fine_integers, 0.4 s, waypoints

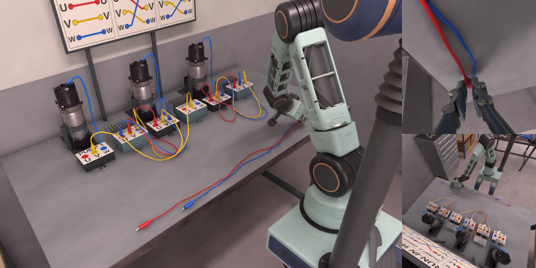R 386 -376 40, 7 -74 -67, 100 8 2, 11. Base. Camera -204 596 715, 65 -51 -56, -63 -77 -4
38578,-37633,3970,16537,17683,-7141,1095,0,0,0

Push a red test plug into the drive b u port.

45777,-29747,11554,21016,15296,-3613,0,-14,21,-2
